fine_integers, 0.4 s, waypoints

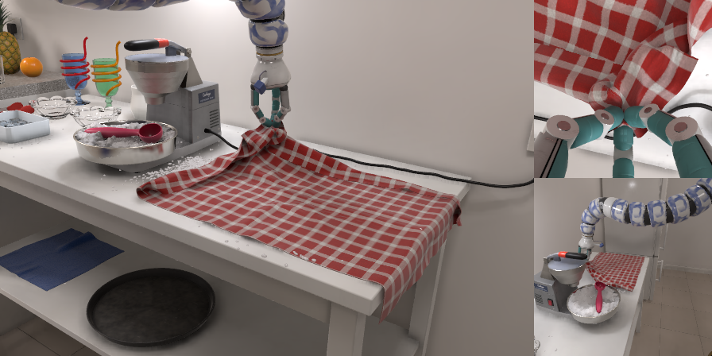R 812 -286 113, 18 2 -98, 18 98 6, 2, tips 0 -8 146, 7 6 146, -7 5 146. Camera -137 -893 406, 78 51 -36, 56 -83 3
81160,-28577,11263,2819,29465,591,158,0,-830,14640,741,555,14646,-742,477,14575

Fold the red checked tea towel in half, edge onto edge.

85408,-26427,9146,-880,28810,510,4420,0,2360,12209,-2960,-1720,10846,2837,-1652,10913
